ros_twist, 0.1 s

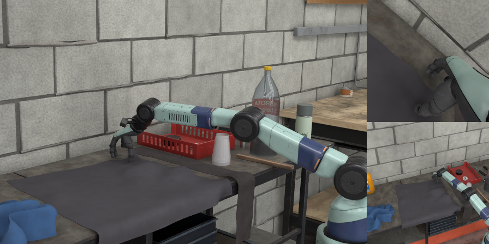R 765 -432 919, 4 -4 -100, 73 -68 6, 70, tips 15 4 125, 24 89 126, 6 89 125, -10 40 66, -21 39 60. Camera 687 1647 1524, -7 -97 -22, -100 7 2

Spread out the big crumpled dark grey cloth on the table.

twist: {linear: {x: 0.000, y: 0.000, z: 0.000}, angular: {x: 0.00, y: 0.00, z: 0.00}}
gripper: {position: 0.074}
thumb: {thumb_x: 0.000, thumb_y: 0.000, thumb_z: 0.000}
index: {index_x: 0.000, index_y: 0.000, index_z: 0.000}
middle: {middle_x: 0.000, middle_y: 0.000, middle_z: 0.000}
ring: {ring_x: 0.000, ring_y: 0.000, ring_z: 0.000}
little: {little_x: 0.000, little_y: 0.000, little_z: 0.000}
